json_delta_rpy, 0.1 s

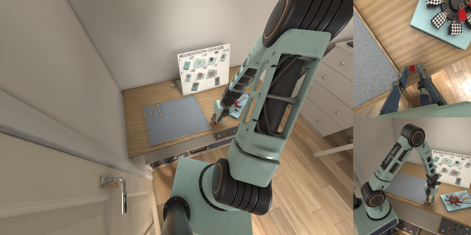R 431 -26 36, 0 0 -100, 26 -97 0, 30. Base. Camera -14 150 730, 50 11 -86, 22 -98 0

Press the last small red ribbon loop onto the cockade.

{"arm": {"position": {"x": 0.3, "y": -0.2, "z": -4.0}}}
